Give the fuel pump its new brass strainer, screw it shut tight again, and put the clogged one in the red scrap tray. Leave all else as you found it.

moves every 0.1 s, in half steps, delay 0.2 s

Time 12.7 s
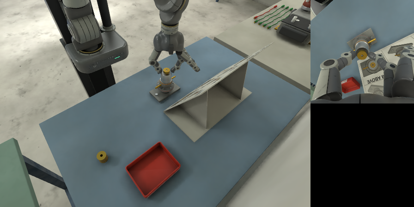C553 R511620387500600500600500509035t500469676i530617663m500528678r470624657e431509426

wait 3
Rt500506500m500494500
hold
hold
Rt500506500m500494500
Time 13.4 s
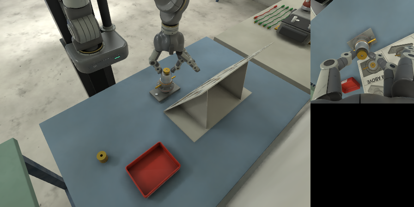C553 R511620387500600500600500509034t500470676i530619662m500527678r470624657e431509426

Rt500500499m500494500
Rt500503499m500496499
Rt500507497i500503497m500490496r500496504
Rt500511497i500499501m500485494r500493506
R500500500t500511496i500495504m500484493r500493506
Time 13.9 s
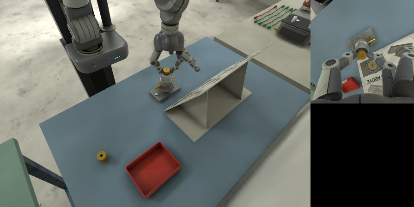C553 R511620387500600500600500509027t500473676i530619662m500523679r470624657e431509426

Ri500494505m500484494r500492506
Rt500511497i500494505r500492506
Ri500494504r500492506
R500500500500500500500r500492505
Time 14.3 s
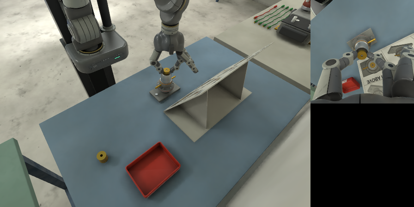C553 R511620387500600500600500509025t500474676i530614666m500523679r470616664e431509426

Ri500496502r500492505
Ri500495503r500492505
Ri500495503r500492505
Ri500494503r500492504
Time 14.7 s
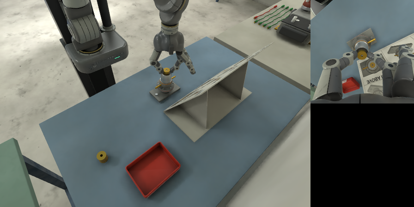C553 R511620387500600500600500510025t500475676i530607670m500523679r470607670e431509426

hold
hold
R500500500500496500500i500496502r500496501
R500500502500486500500
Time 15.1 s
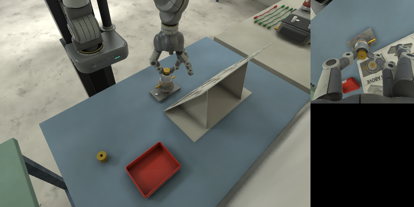C553 R511620387500600500600500509025t500475676i530601674m500523679r470598675e431509426

R500500502500480500500i500496502
R500500500500480500500
R500500500500480502500
R500500498500478502500
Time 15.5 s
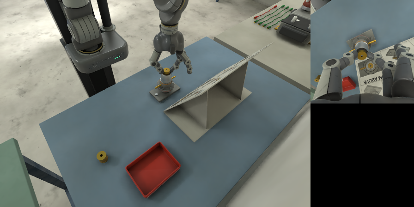C553 R511620387501600500598499520024t500475676i530597676m500522678r470594676e430509426

R500500498500478500500i500498500
R500500498500478500500
R500500500500478500500
R500500500500478500500
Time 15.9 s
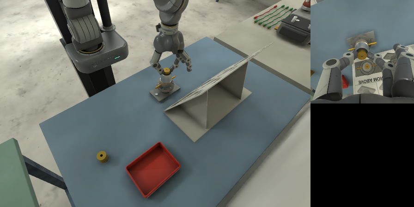C553 R511620387500600501594499534024t500475676i530596676m500522678r470594676e430509426

R500498498500478502500
R500500498498478502500
R500500498498478500500
R500498498500478500500
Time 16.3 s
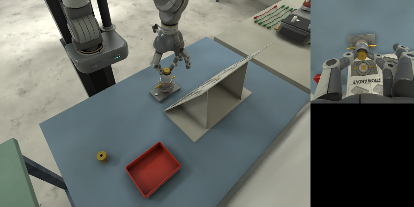C553 R510620387500600501587500550025t500475676i530594676m500523679r470594676e430509426

R500498498500478500500
R500500498500476500500
R500500498498476500500
R502498498498478502500
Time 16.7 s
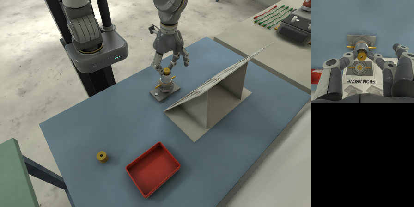C553 R510620388500600501579499562025t500475676i530594676m500523679r470594676e430509426

R502498498500478502500
R502500498500478500500
R502500498498478500500
R502498498498478500500
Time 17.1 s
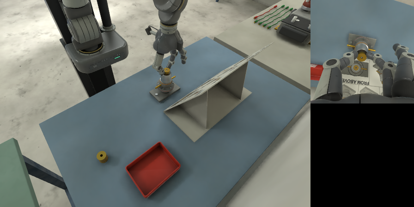C553 R509620388500600501566499575023t500476676i530594676m500522678r470594676e430509426

R502498498500478500500
R504498500500478500500
R504500500498482500500
hold
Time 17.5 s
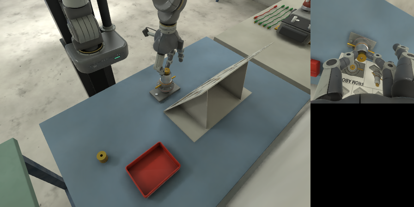C553 R509620388500600501553499585022t500476676i530594676m500521678r470594676e429509426

hold
hold
R504498498500484500500
R502498500500456498500
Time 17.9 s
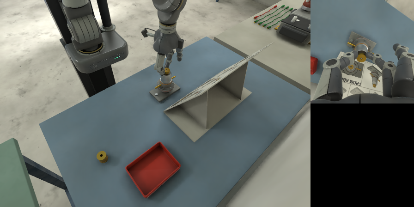C553 R509620388499600501549500587022t500476676i530594676m500521678r470594676e429509427

R500498500500438498500
R500498500498434500500
R502500500498434500500
R502498500500432500500m500494498
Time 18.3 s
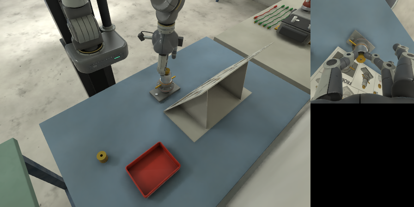C553 R507620388500600501517499598015t500476676i530594676m500514675r470594676e429508427

R504498502500448500500
R508500504500474498500m500498500
R508498508
R508498508500498500500
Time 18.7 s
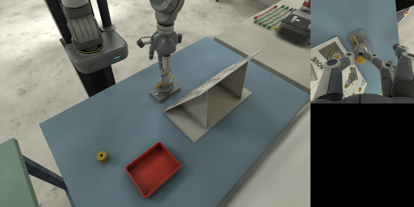C553 R506620386499600500477500597009t500478676i530594676m500510674r470594676e428508427

hold
hold
R500500502500500500500
Rt500508497
R502498504t500511497m500496499
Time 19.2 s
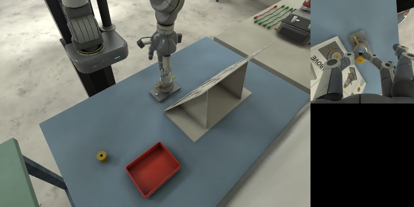C553 R506620386499600500476500597009t500478676i530594676m500510675r470594676e428508427

R500500500500500500500
R500500502m500495499
Rt500510497m500495499
Rm500494498
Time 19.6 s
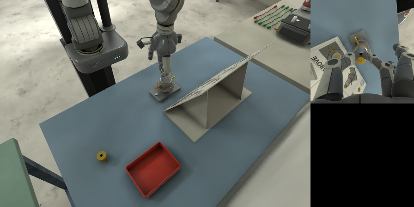C553 R506620386499600499476500597005t500481675i530594676m500509675r470594676e428508427

R502500506m500494498
Rt500510496m500494498
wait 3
Rt500510497m500493497
hold
R502500504
hold
R500500502
hold
Rt500510496m500492497
hold
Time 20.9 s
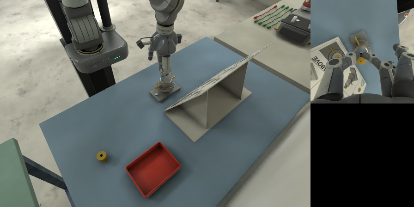C553 R506620386499600499476500597003t500482676i530594676m500508675r470594676e428508427

Rm500492497
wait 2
R500500500t500505498m500496498
Rt500501500m500499500
Rt500498500m500502500
Rt500496500m500503500
Rt500495500m500504500
